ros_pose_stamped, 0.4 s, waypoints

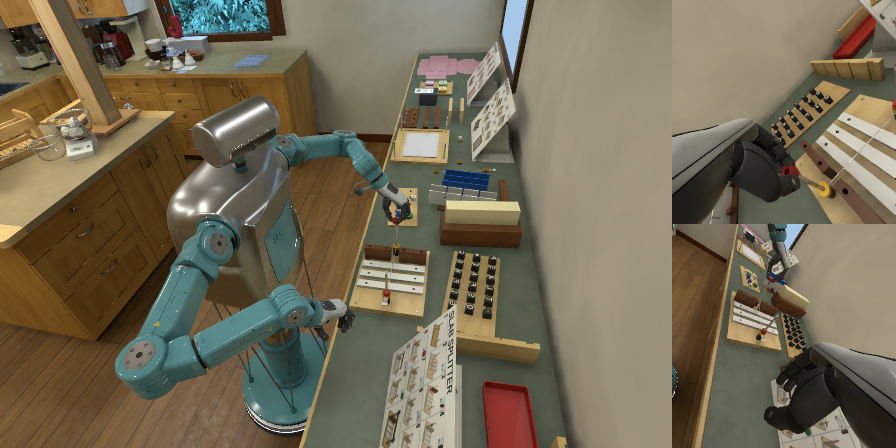R 360 -276 1074, 0 0 -100, 64 77 -1, 33, tips 15 23 124, 21 71 125, 4 71 125. L 447 218 1049, -1 -1 -100, -100 9 1, 11, tips 15 -32 124, 21 -56 124, 5 -59 126. Base. Camera 586 -816 1893, -25 73 -63, 96 25 -9
right_pose: {position: {x: 0.3601, y: -0.2759, z: 1.0741}, orientation: {x: -0.342, y: -0.940, z: 0.003, w: 0.001}}
right_gripper: {position: 0.0330}
right_thumb: {thumb_x: 0.0149, thumb_y: 0.0227, thumb_z: 0.1242}
right_index: {index_x: 0.0214, index_y: 0.0708, index_z: 0.1254}
right_middle: {middle_x: 0.0043, middle_y: 0.0706, middle_z: 0.1250}
left_pose: {position: {x: 0.4467, y: 0.2181, z: 1.0490}, orientation: {x: 0.674, y: -0.738, z: 0.000, w: 0.006}}
left_gripper: {position: 0.0107}
left_thumb: {thumb_x: 0.0148, thumb_y: -0.0322, thumb_z: 0.1244}
left_index: {index_x: 0.0213, index_y: -0.0564, index_z: 0.1244}
left_middle: {middle_x: 0.0045, middle_y: -0.0594, middle_z: 0.1259}
base: {forward: 0.0000, left: 0.0000, turn_left: 0.000}

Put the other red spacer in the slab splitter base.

right_pose: {position: {x: 0.3601, y: -0.2758, z: 1.0741}, orientation: {x: -0.342, y: -0.940, z: 0.003, w: 0.001}}
right_thumb: {thumb_x: 0.0150, thumb_y: 0.0224, thumb_z: 0.1244}
left_pose: {position: {x: 0.4475, y: 0.2175, z: 1.0453}, orientation: {x: 0.674, y: -0.738, z: 0.018, w: -0.029}}
left_gripper: {position: 0.0000}
left_thumb: {thumb_x: 0.0138, thumb_y: -0.0482, thumb_z: 0.1194}
left_index: {index_x: 0.0207, index_y: -0.0505, index_z: 0.1223}
left_middle: {middle_x: 0.0050, middle_y: -0.0491, middle_z: 0.1210}
